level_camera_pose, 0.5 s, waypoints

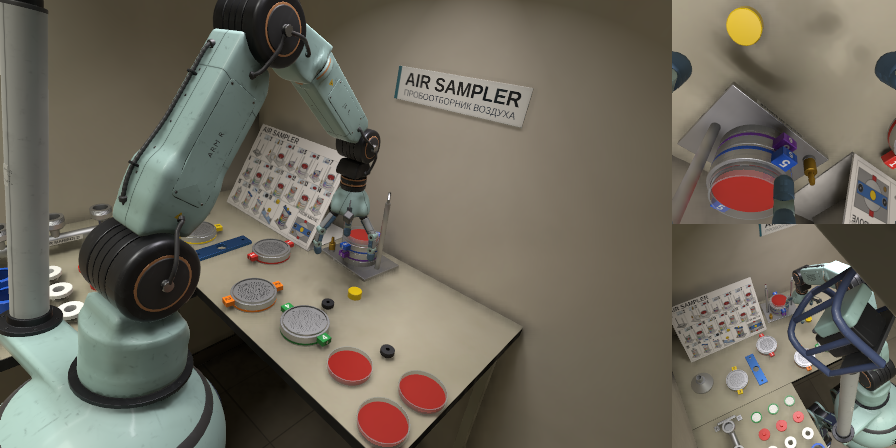R 71 467 857, 0 100 0, -82 0 58, 126, tips 0 -71 147, 61 35 147, -62 35 147. Base. Camera 586, 4 43 90, 99 -10 0
R518617464500600500418500558126t500500500i500500500m500500500 B500500500

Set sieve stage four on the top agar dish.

R504627431500600500400500502126
